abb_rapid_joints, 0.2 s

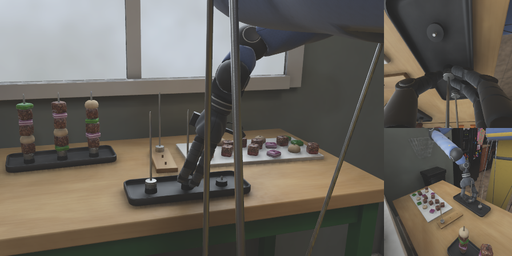R joints 59 37 -97 106 -46 -29 -13, 622 -20 40, 15 34 -93, -91 41 0, 16, tips 0 -21 176, 15 17 176, -15 17 176. Torso joints 944. Camera -246 346 414, 89 -38 -26, -39 -92 2
MoveAbsJ [58.8,36.8,-97.2,106.0,-46.0,-28.6,-12.9], vmax, fine, tool0;
g_MoveTo 15.8;
Set_thumb [0.0,-21.2,175.6];
Set_index [15.2,17.4,176.0];
Set_middle [-15.2,16.7,175.8];
Set_torso [944.2];

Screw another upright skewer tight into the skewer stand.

MoveAbsJ [55.0,36.1,-94.6,108.8,-46.8,-41.4,8.5], vmax, fine, tool0;
g_MoveTo 1.1;
Set_thumb [0.0,-2.1,167.5];
Set_index [15.2,6.7,172.1];
Set_middle [-15.2,7.2,172.4];
